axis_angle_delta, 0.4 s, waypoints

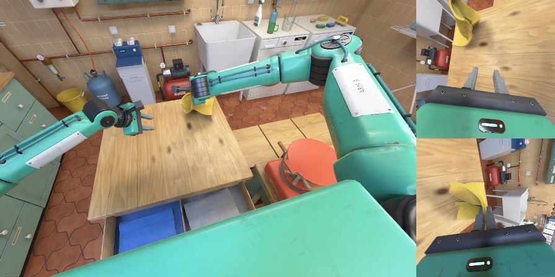R 766 -136 1053, 78 0 -63, 63 0 78, 5. L 646 81 1026, 41 -52 -75, -86 6 -51, 36. Base. Camera 129 -21 1513, 59 -17 -78, -28 -96 0

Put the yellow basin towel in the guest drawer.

right position: -6.3 1.1 8.2; rotation: -0.12 0.99 0.01 3.8; gripper: 0.0
left position: -3.7 1.2 3.6; rotation: -0.69 0.64 0.35 27.2
base: 0.0 0.0 0.0
